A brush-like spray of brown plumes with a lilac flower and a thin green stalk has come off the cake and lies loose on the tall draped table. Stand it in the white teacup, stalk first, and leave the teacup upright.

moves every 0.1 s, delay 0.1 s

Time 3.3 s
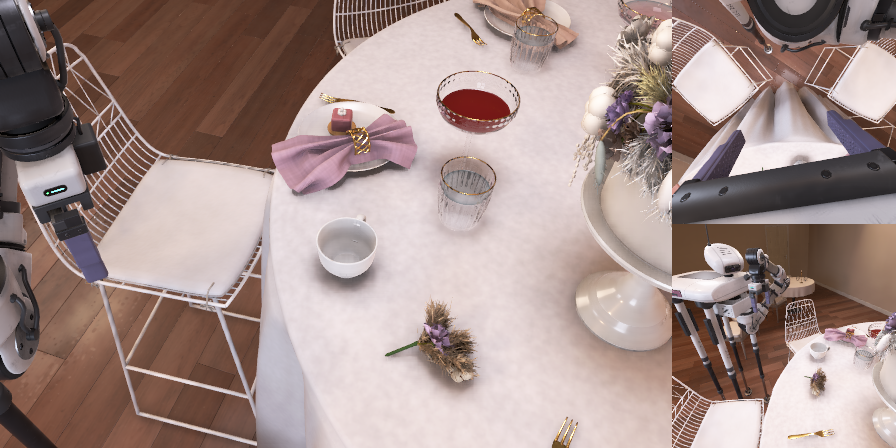C549 R437624349500600501454499589110e394610413

hold
R508503499500495499500
R522507498499486498500e508499499
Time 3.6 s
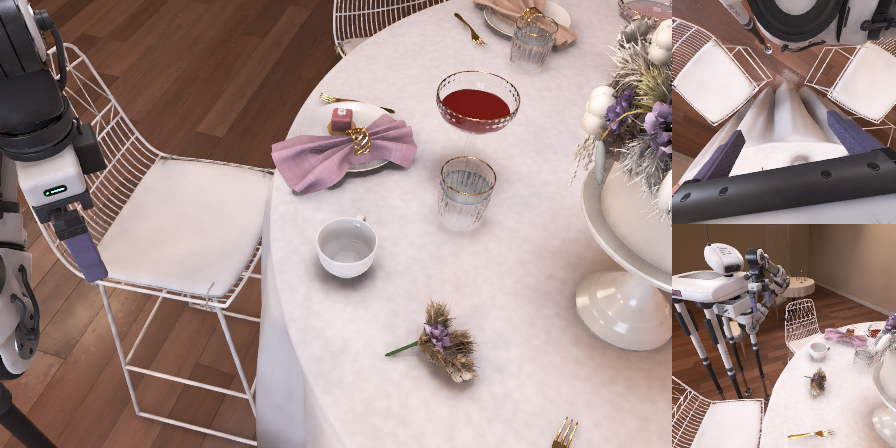C549 R438624348500600501452499588110e394610413

R537511497499477496500e512497497
R549513496498470495500e517496496
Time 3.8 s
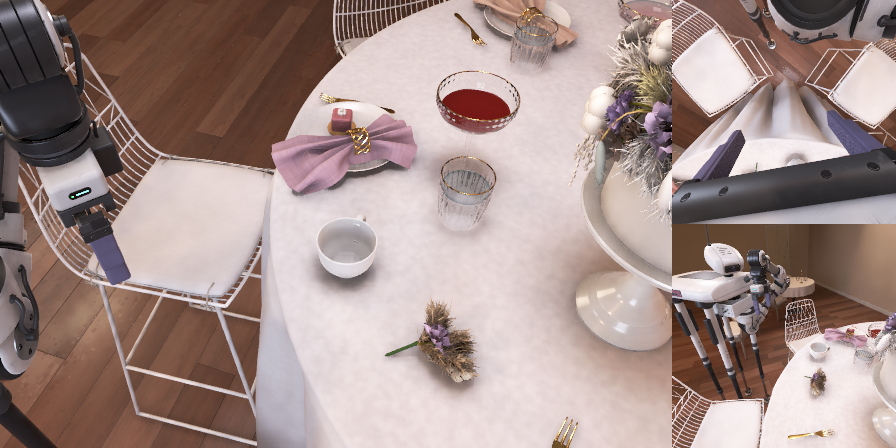C549 R446626348502600500438501579110e397609412

R554514495497467494500e525498496
R557514495496465494500e531502497
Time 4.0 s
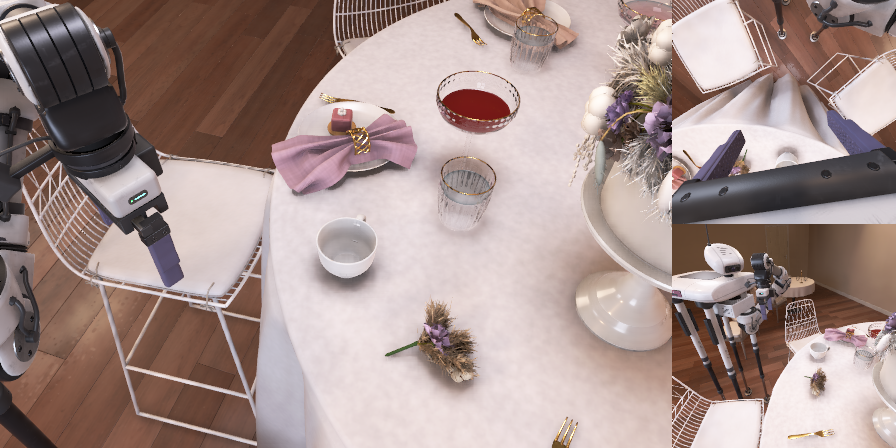C549 R457629347506600500421505562110e402608411

R558514495495465494500e533503496
R558513495494465494500e532503495
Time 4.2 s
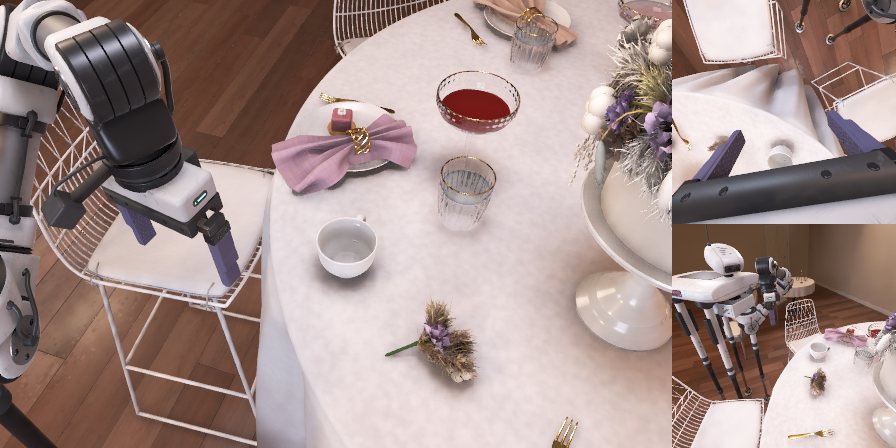C549 R466632347509600499411509545110e406609411

R558513495494466493500e531504494
R557513495493466494500e534508495
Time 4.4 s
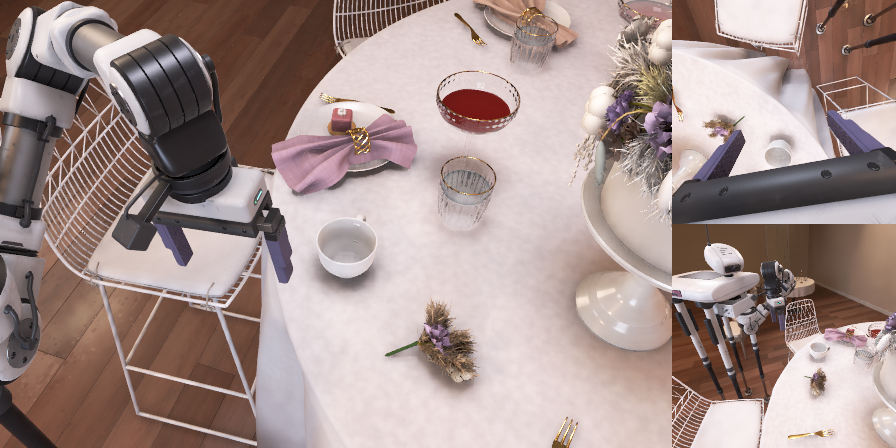C549 R481635346515599498402515515110e416609409

R556514496492466494500e540517497
R556516496491466494500e544524497
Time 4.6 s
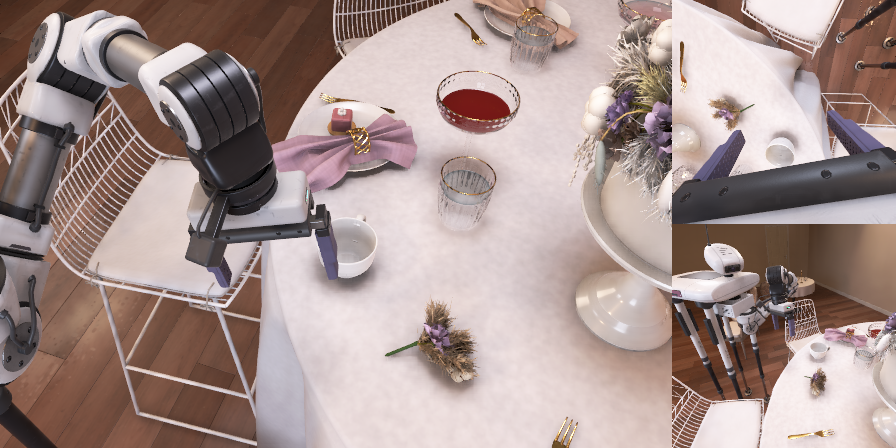C549 R490637345518598497402518495110e420610409

R555517495491466494500e544529497
R553518494490466495500e544533495
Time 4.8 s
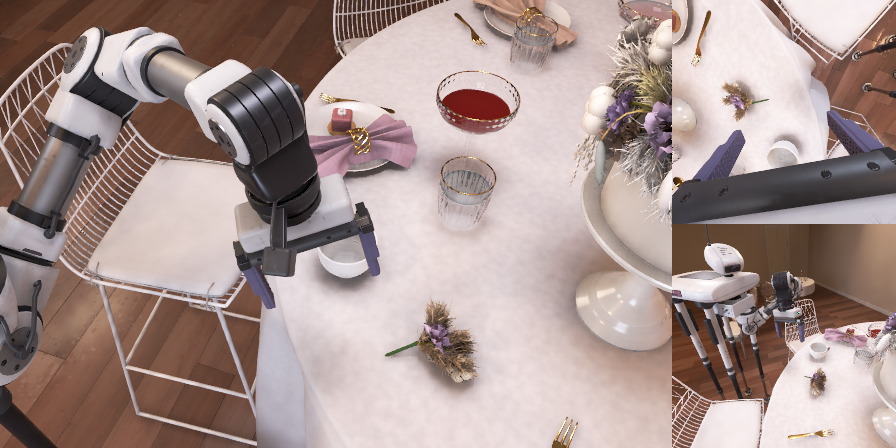C549 R505642345524597497409521464110e434618408

R550521494489466495500e536529494
R548523495488466495500e525519493
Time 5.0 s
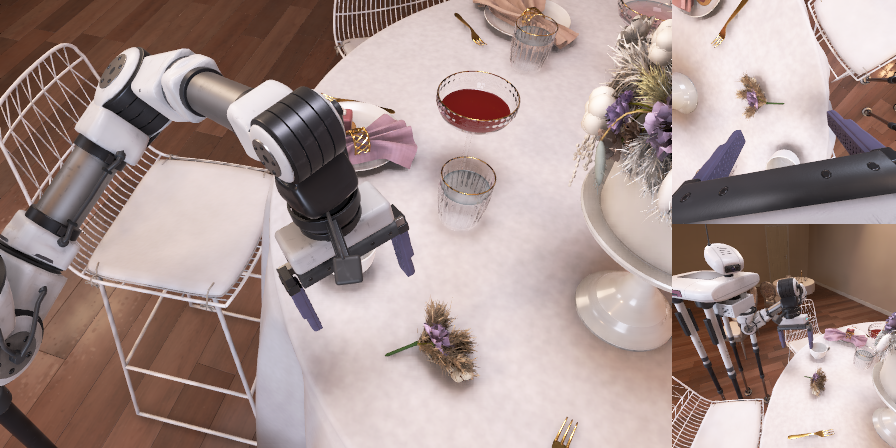C549 R513645344527596496418521447110e439622407

R541521496489471495500e516511494
R531518497491477496500e516518497
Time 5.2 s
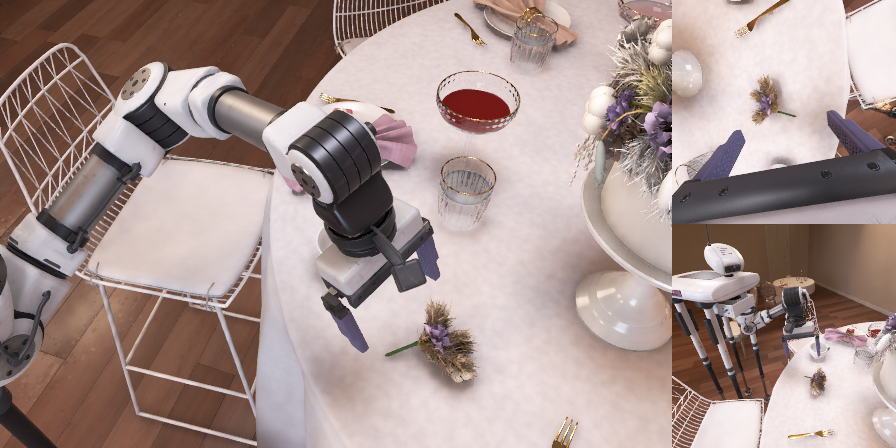C549 R523650343531595495434518427110e444626406

R519512499494485498500e514519499
R509506499
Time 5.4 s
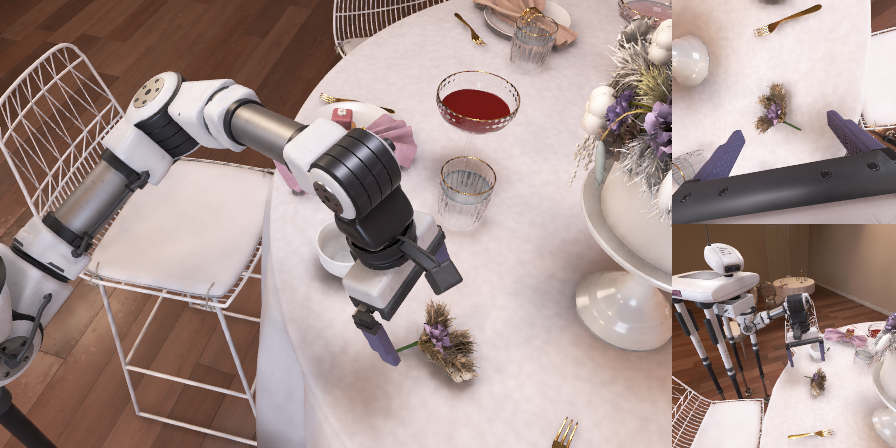C549 R528654342534594495446515417110e448629405

hold
R499499500500500499500
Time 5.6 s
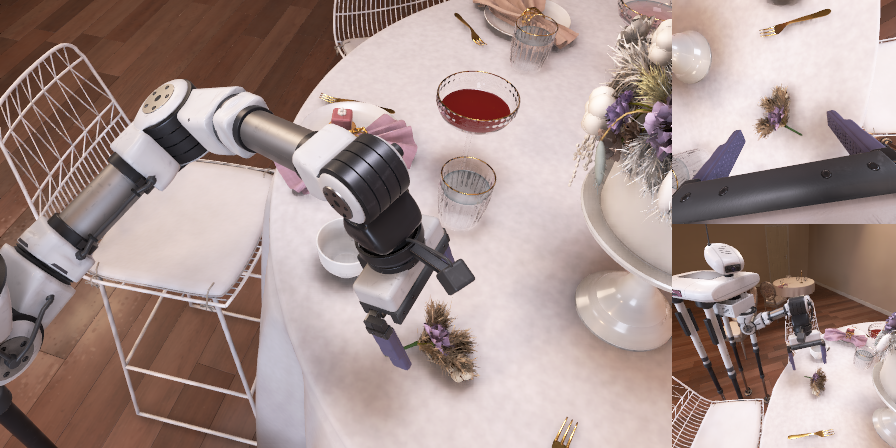C549 R530655343535594495449514415110e450632405

hold
hold
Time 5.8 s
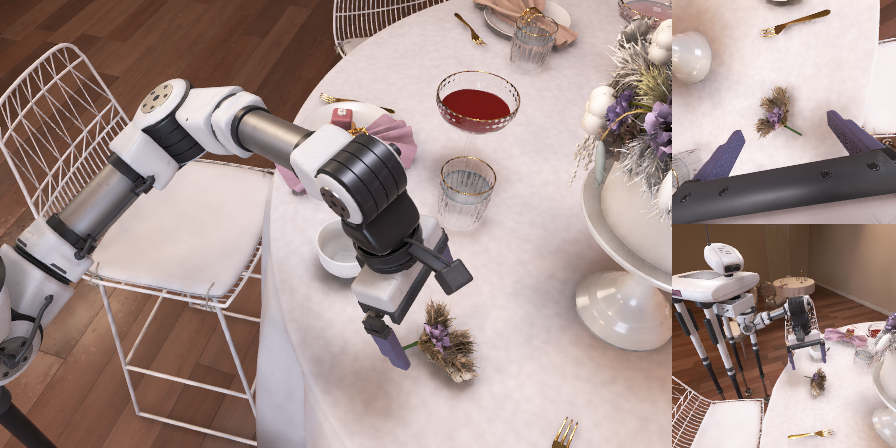C549 R529654343535593495449515415110e450632405

R505503503
R513508508500501500500
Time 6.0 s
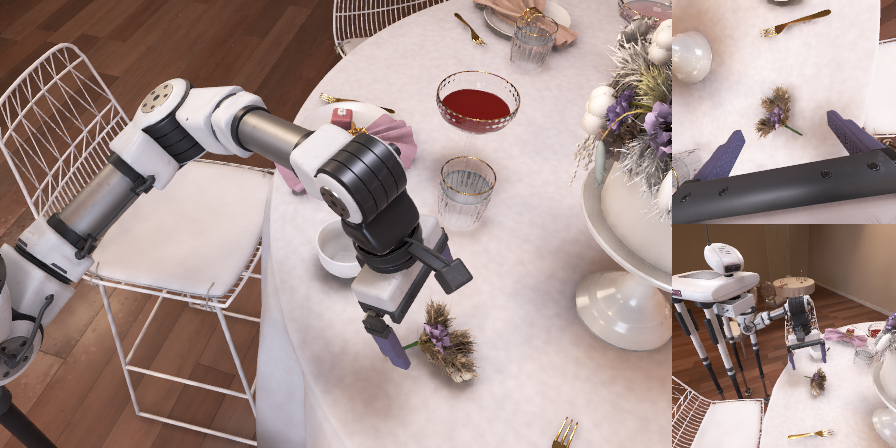C549 R530655343535593495449515415110e449632405

R518517509
R518525507500501500500
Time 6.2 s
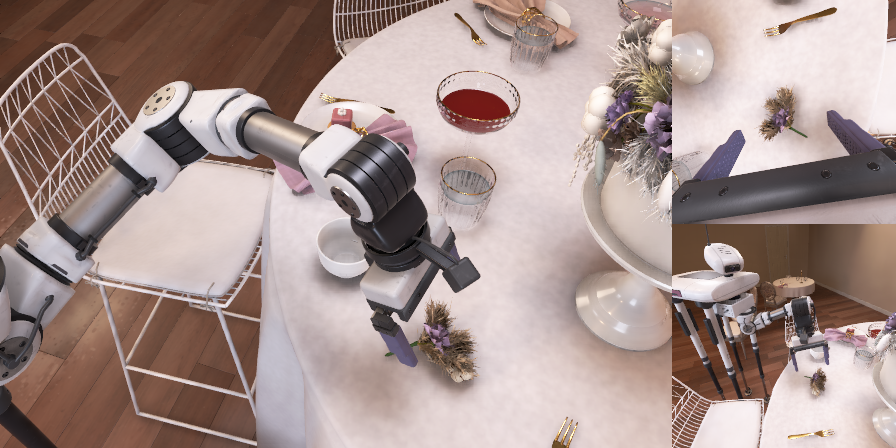C549 R533657345535593494448515416110e450633405

R516529503
R514531500
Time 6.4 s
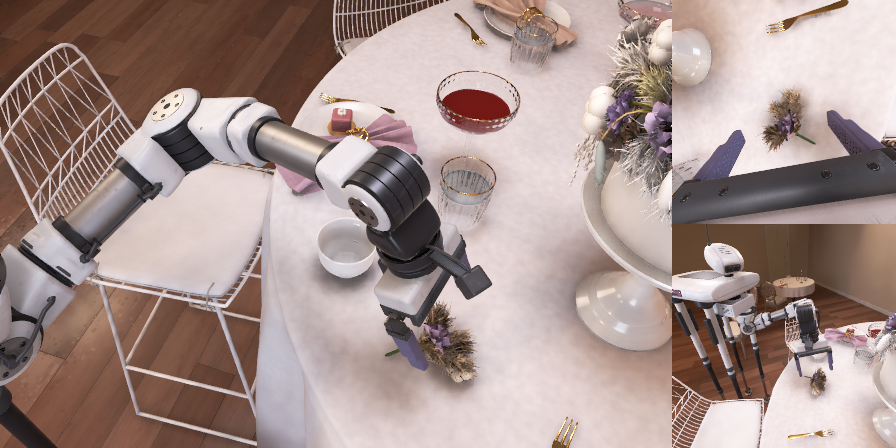C549 R537663346535593494447514416110e451636405

R512529499
R509524499
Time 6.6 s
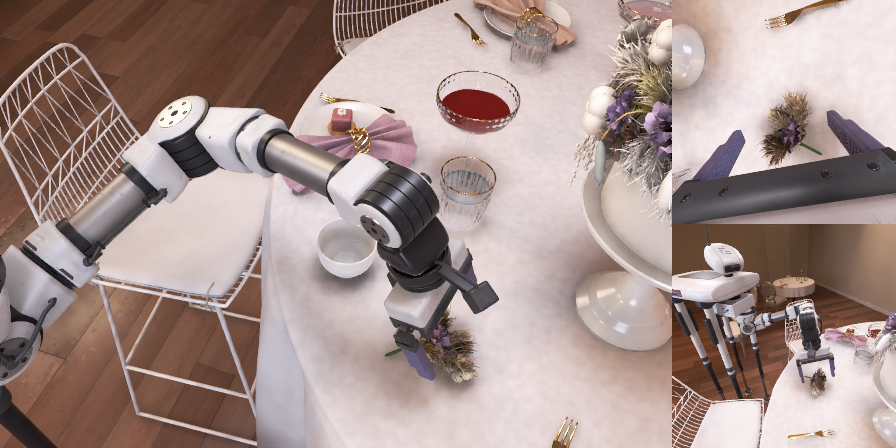C549 R540671346535593494447514416110e453640405

R507517499
R504512499
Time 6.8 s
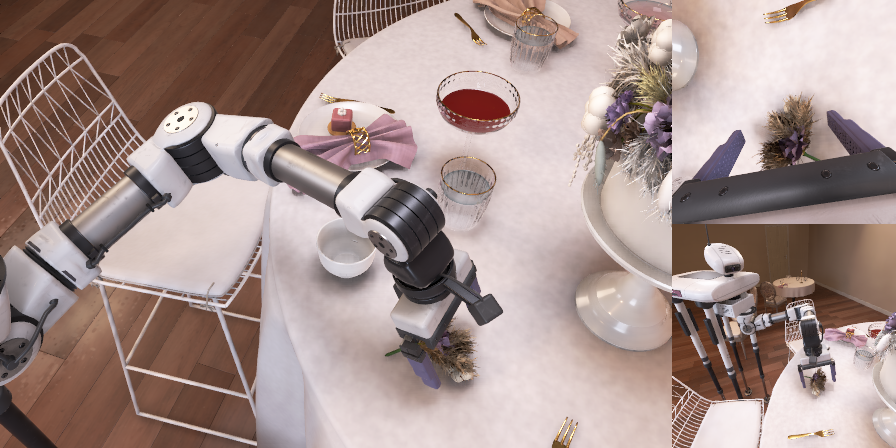C549 R542675346535593494447514416110e454642405

R503507499
R501503500
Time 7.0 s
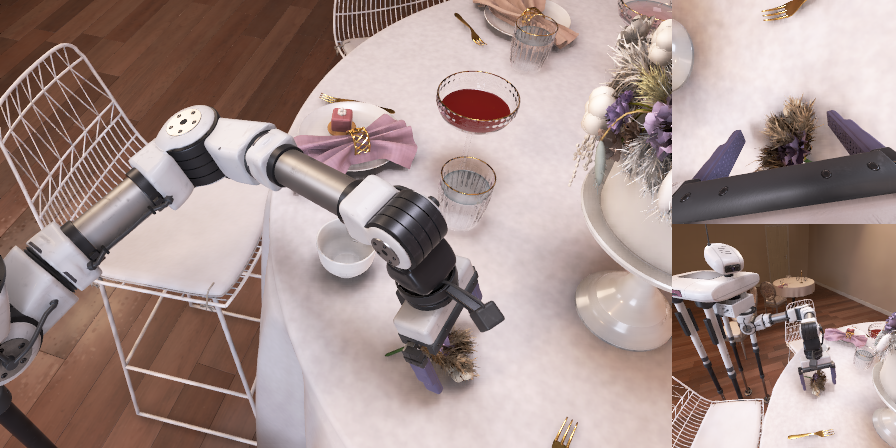C549 R542676345535593494447515416110e454643405

hold
hold
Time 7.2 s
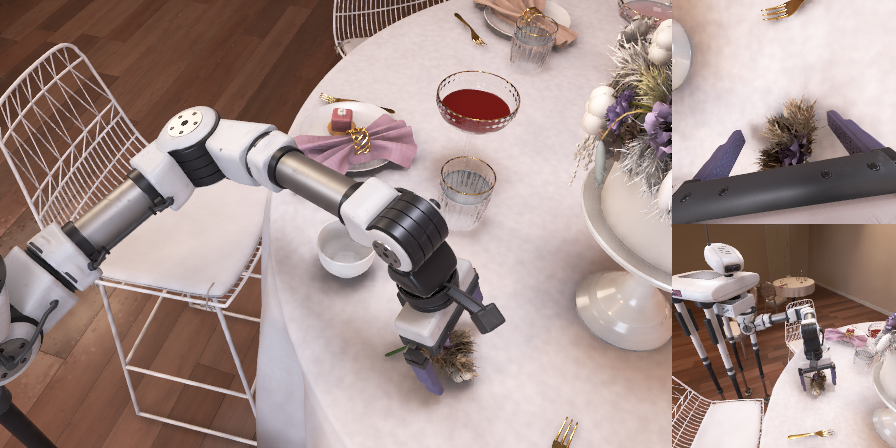C549 R542677345535593494447515416110e455643405

R500500500500500500492
hold
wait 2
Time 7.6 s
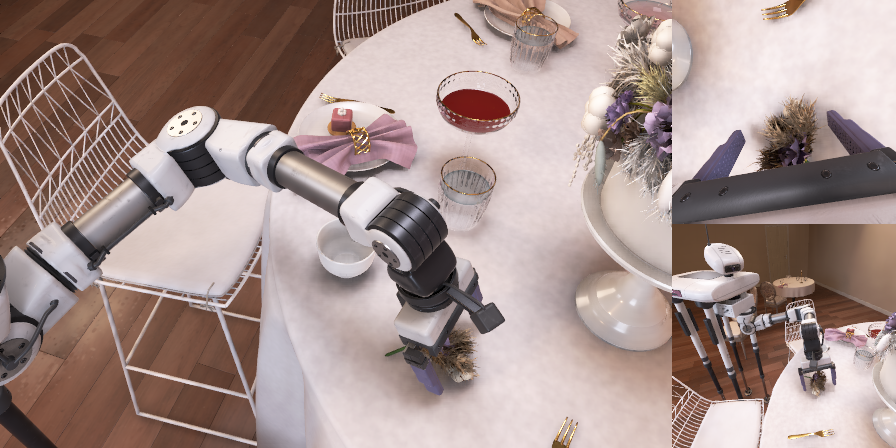C549 R542677345535593494447515416110e455643405

R500500500500500500492
hold
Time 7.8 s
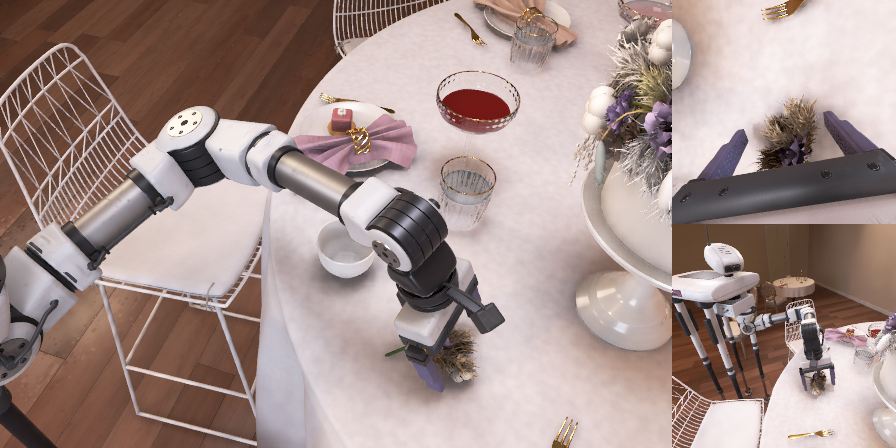C549 R542677345535593494447515416102e455643405

R500500500500500500492
hold
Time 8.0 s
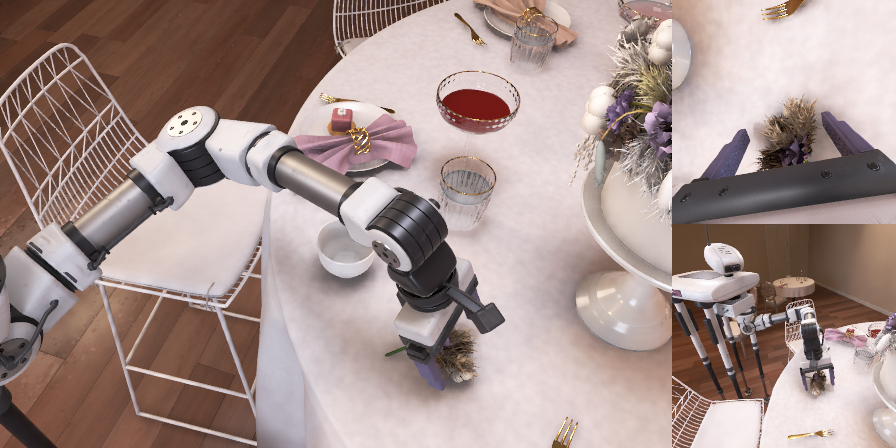C549 R542677345535593494447515416097e455643405

R500500500500500500492
hold
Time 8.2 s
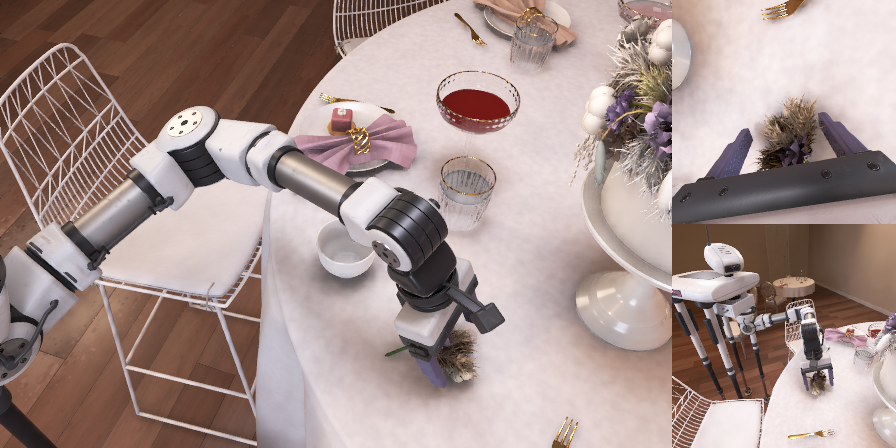C549 R542677345535593494447515416089e455643405

R500500500500500500492
hold
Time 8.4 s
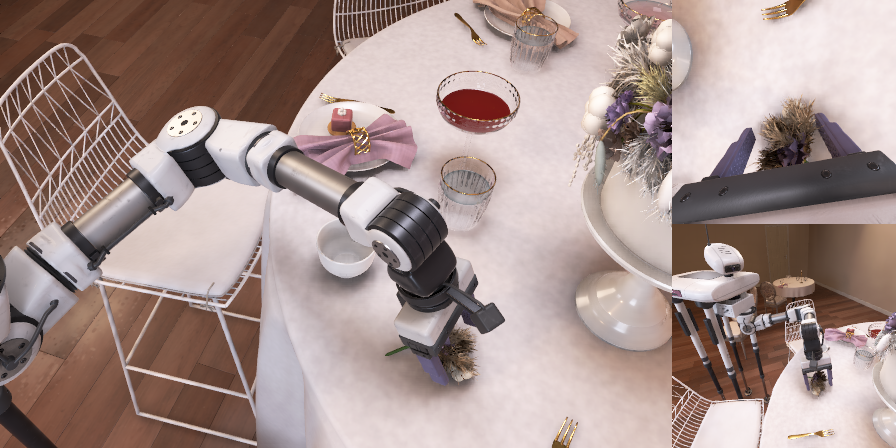C549 R542677345535593494447515416081e455643405

R500500500500500500492
hold
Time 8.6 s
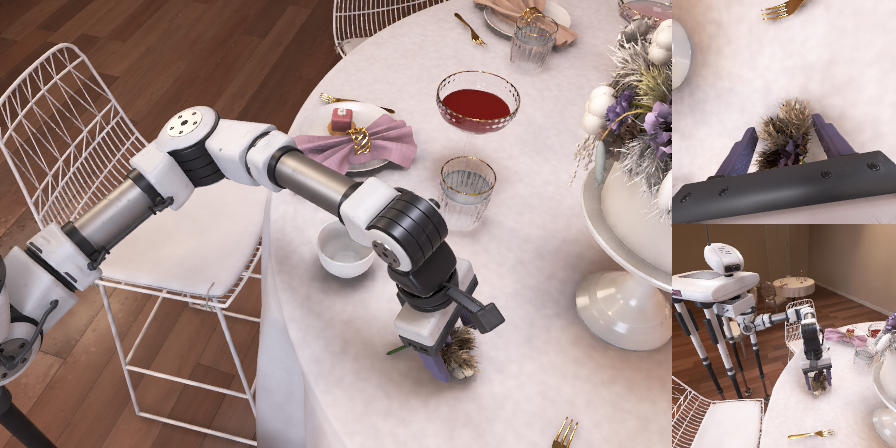C549 R542677345535593494447515416073e455643405

R500500500500500500492
hold
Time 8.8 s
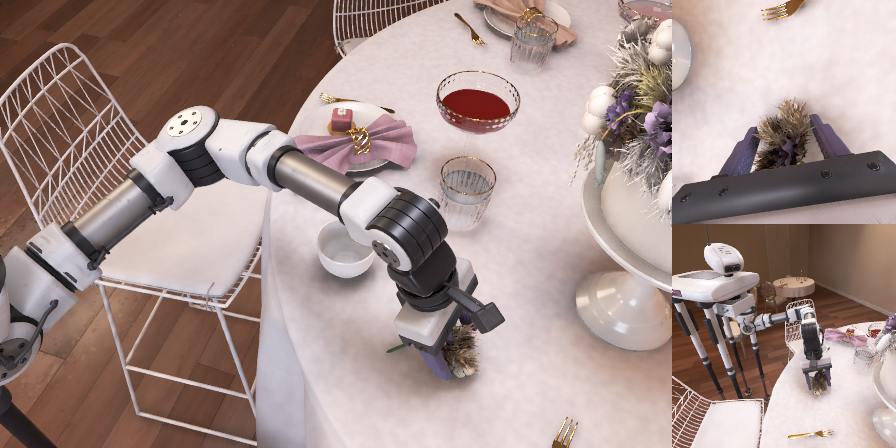C549 R542676345535593494447515416067e455643405

hold
R500494500
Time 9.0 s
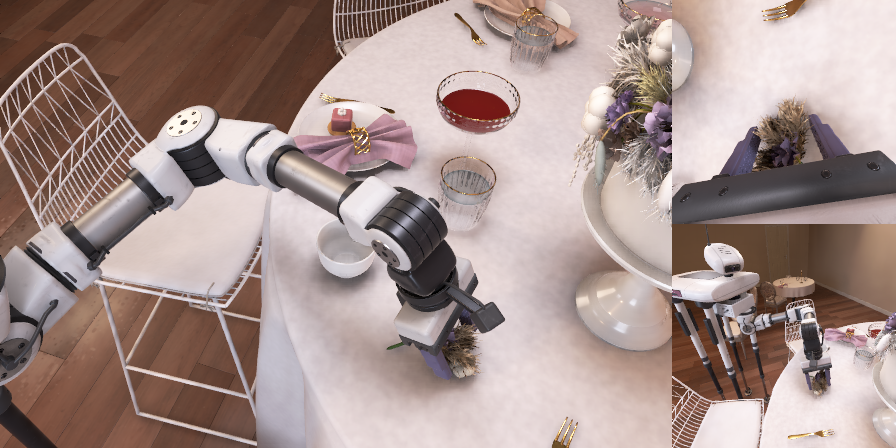C549 R542676345535593494447515416065e455643405

R499483501500500500492
R497468503498503493500
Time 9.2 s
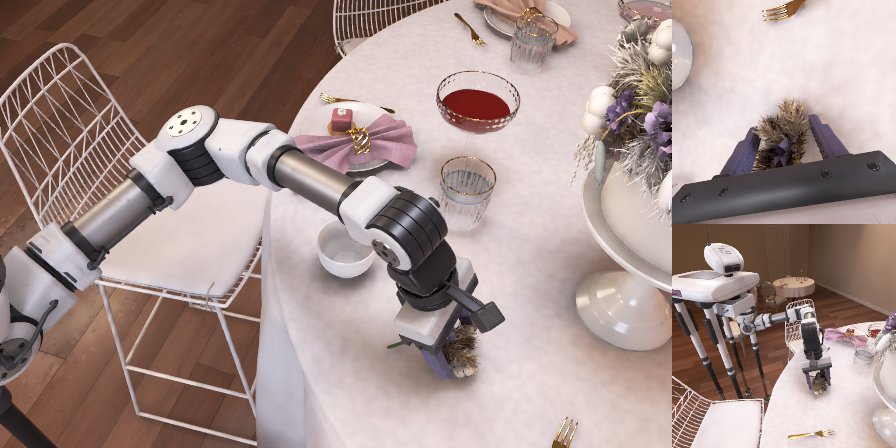C549 R542675346535593494447515416064e455643405

R493454507496508482500e475500522
R488449513495511474492
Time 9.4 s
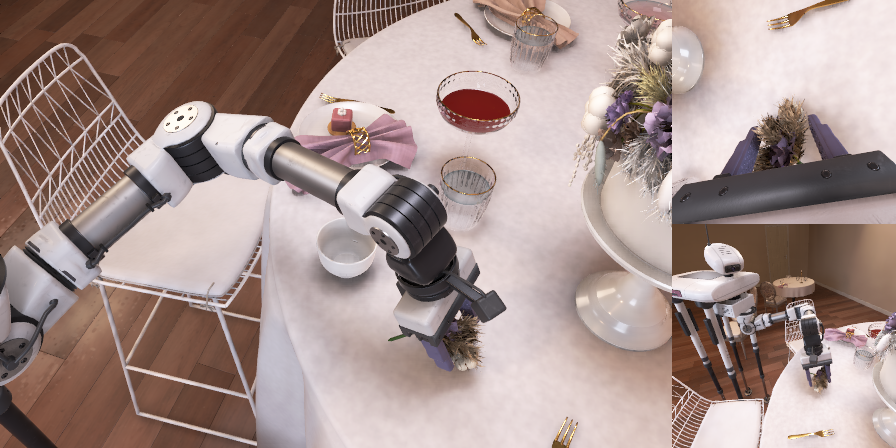C549 R541667346542590492446517418063e449641409

R483451518495512470500
R477457522496511469500
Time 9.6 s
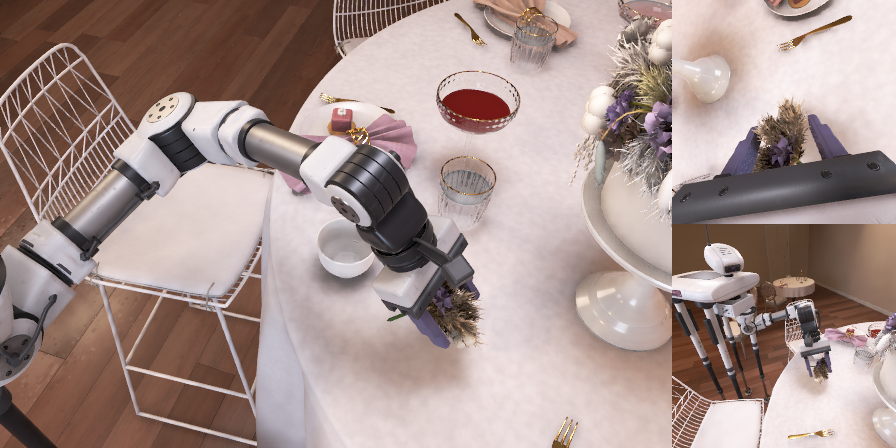C549 R538656349559580485444526422063e440644417

R472462526497510469500
R468468529498509469500
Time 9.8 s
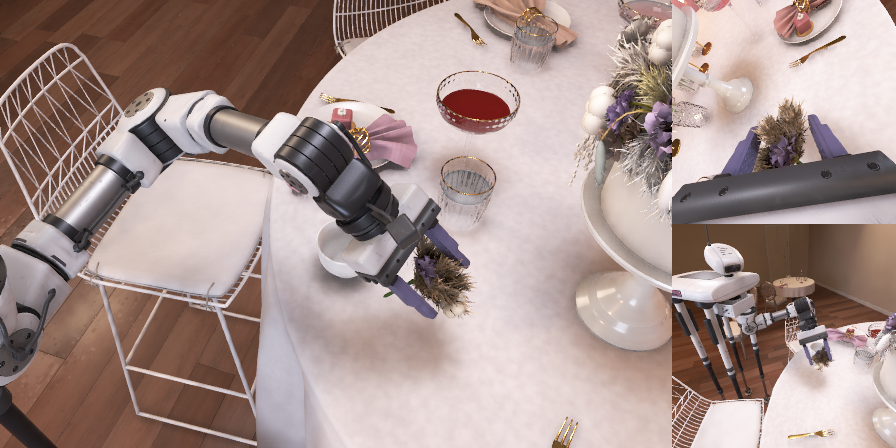C549 R535649353570568479444535425063e434647421

R465473531498508470500
R462479533498507470500
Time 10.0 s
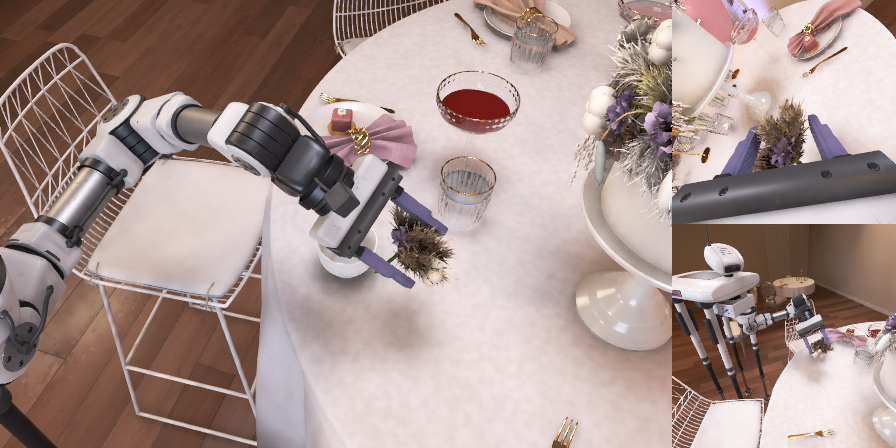C549 R528642359582550474449547428063e422657427

R461484534499506469500
R465490531499504474500
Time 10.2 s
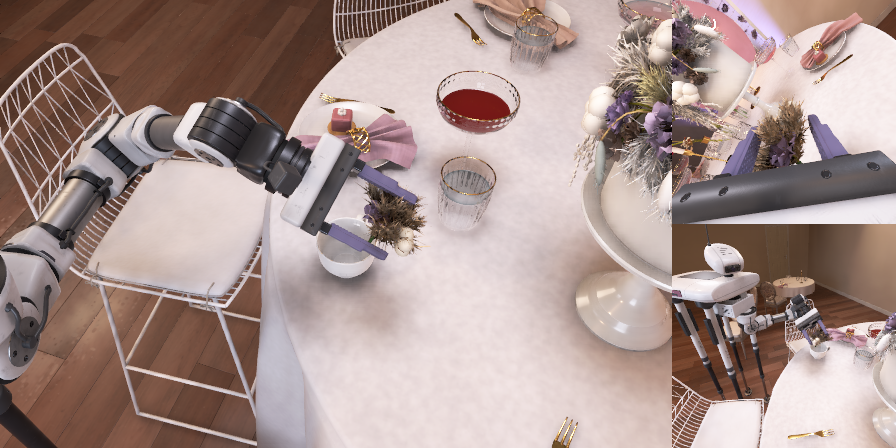C549 R519637365590531469457557430063e410670430

R472495525499502482500
R482499515500501490500
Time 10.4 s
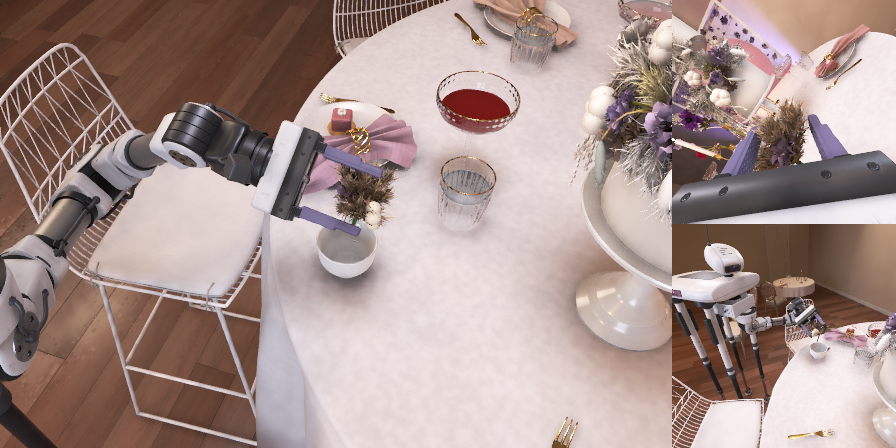C549 R511634372593512466467565431063e399686429

R493501506
R500501501500500499500
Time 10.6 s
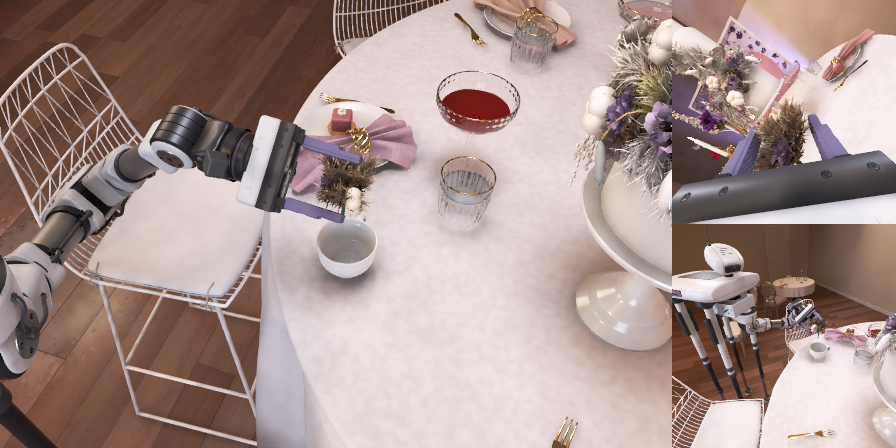C549 R507633375594504465472567432063e394693427

R501501500
hold
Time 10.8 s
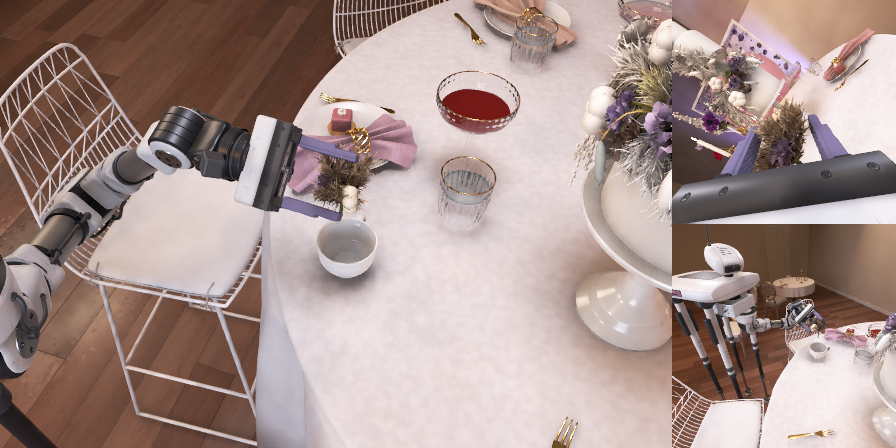C549 R506634376594503465473568432063e394694426

R504505501498497500500
R510511502495492500500
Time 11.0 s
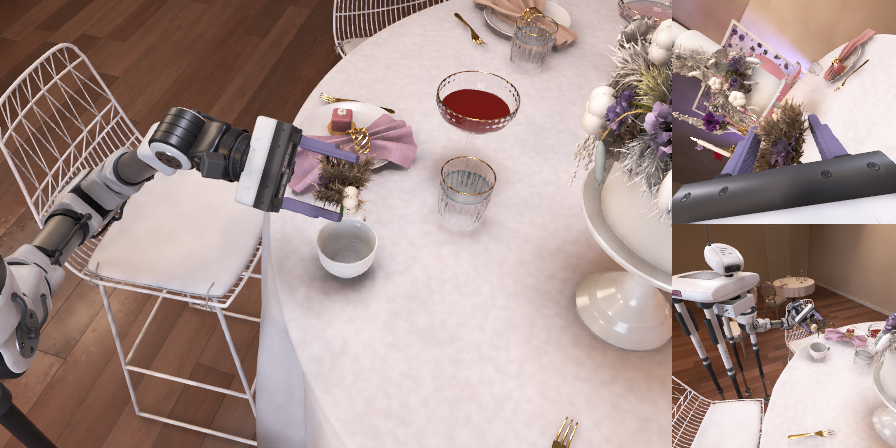C549 R506634376594503465473568432063e394694426

R511519502494490500500
R508527502494490500500
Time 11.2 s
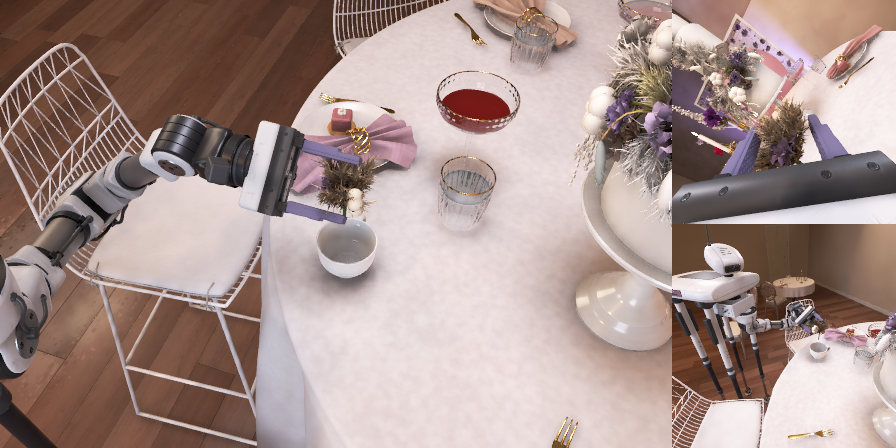C549 R508636376596501470477565428063e395696426

R504531501496492499500
R502532500498496500500
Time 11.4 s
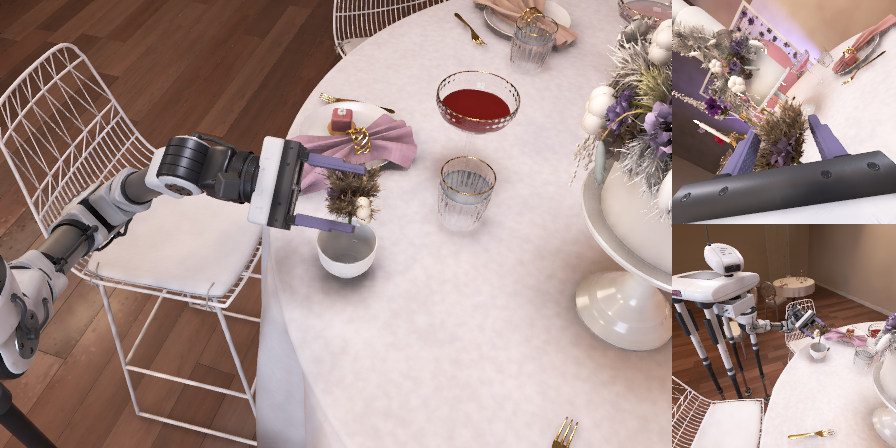C549 R510641377597500478482562424063e396703423

R501528501
R500521501
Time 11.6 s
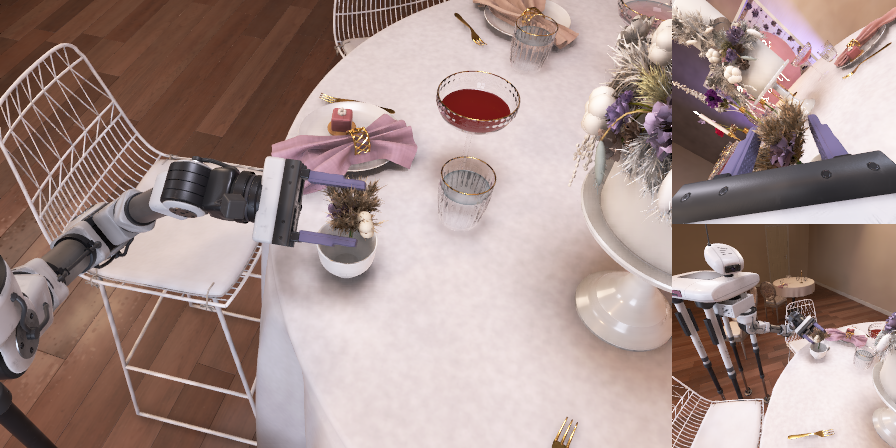C549 R511648377598499481486561422063e395710419

R500515500
R500511500
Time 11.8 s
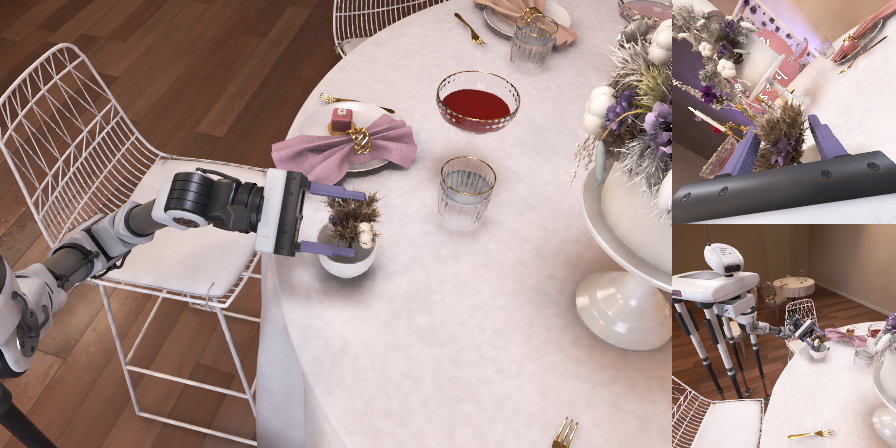C549 R511653377598499481485561422063e393714417

R500508500
R500505500
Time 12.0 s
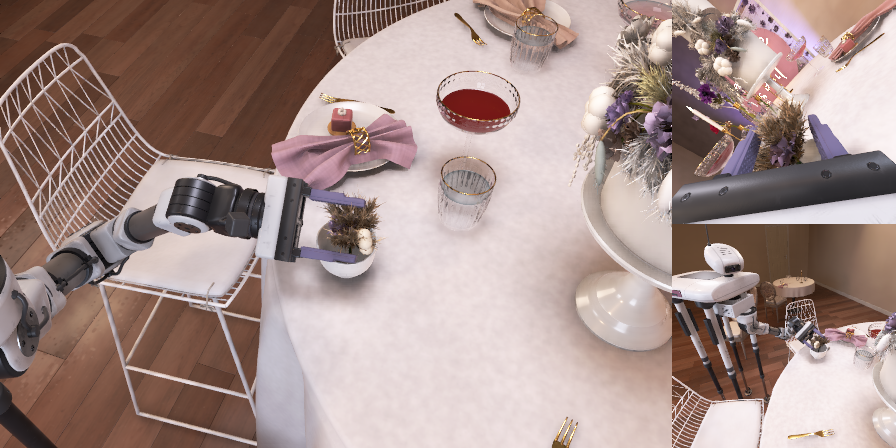C549 R511655377598499481485561422063e392716415

hold
R500501500
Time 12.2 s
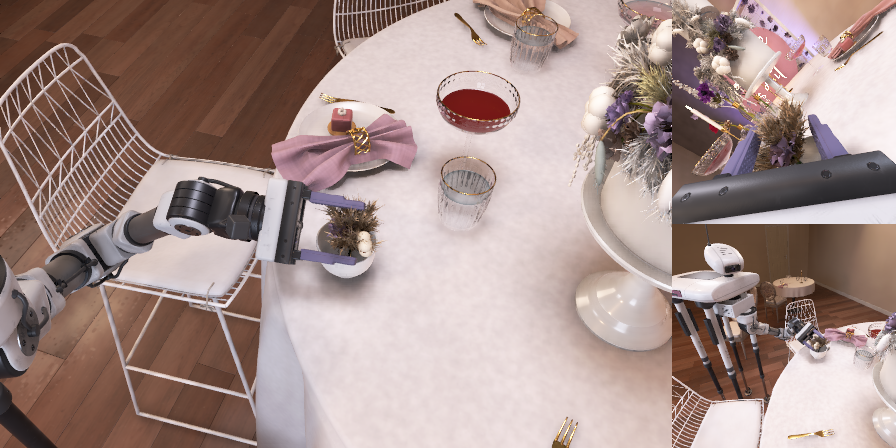C549 R511656377598499481485561422063e392717415

hold
hold
R500500500500500500532
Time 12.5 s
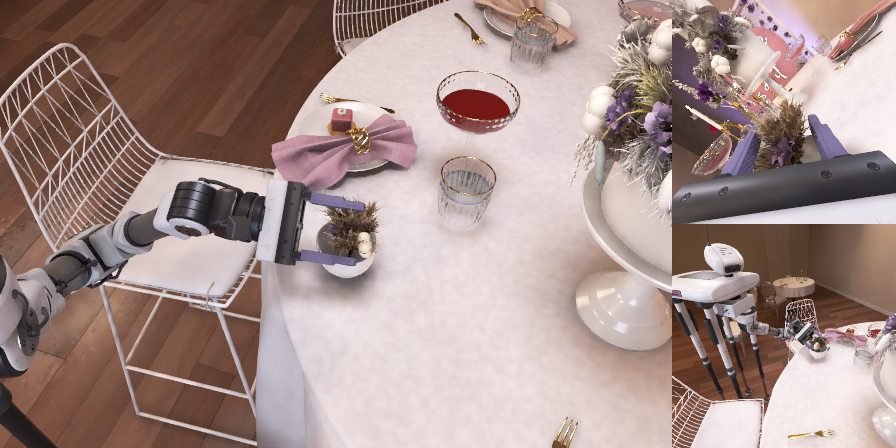C549 R511656377598499481485561422063e392717414

hold
hold
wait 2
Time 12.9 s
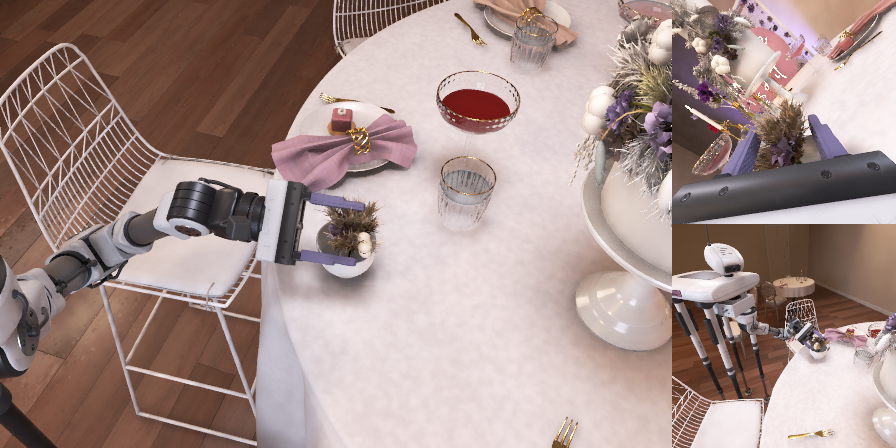C549 R511656377598499481485561422064e392717414

hold
hold
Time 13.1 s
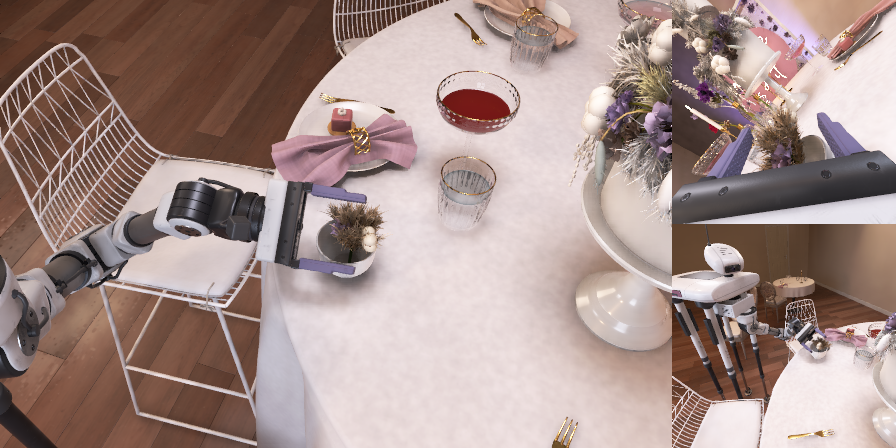C549 R511656377598499481485561422093e392717414

R497500501
R491499501
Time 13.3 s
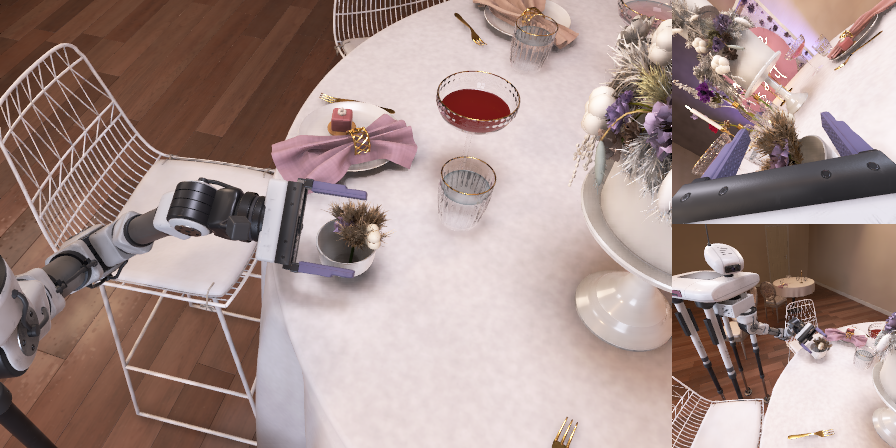C549 R511656377598499481485561422095e392717414

R480496503
R470492506
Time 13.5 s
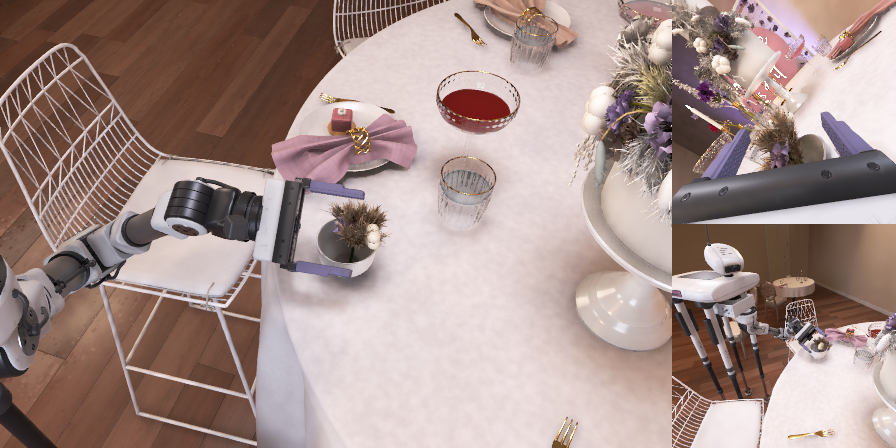C549 R509656377598499481485561422095e390718414

R470491508
R483494505
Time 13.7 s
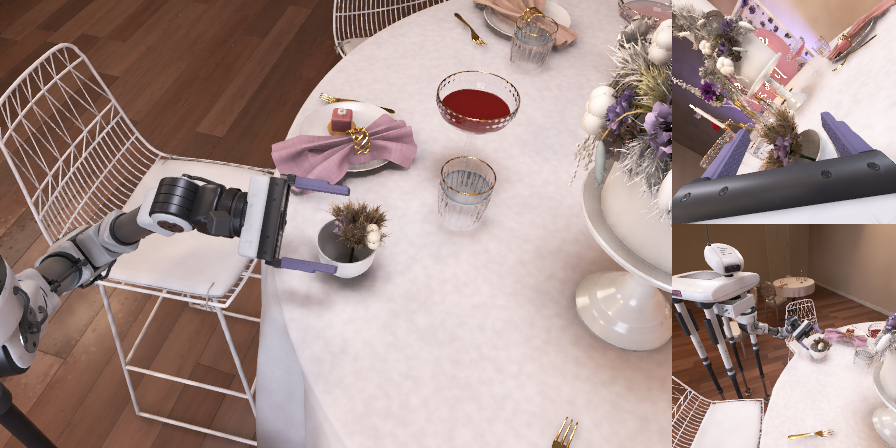C549 R501654378598499481485561422095e382717414

hold
hold
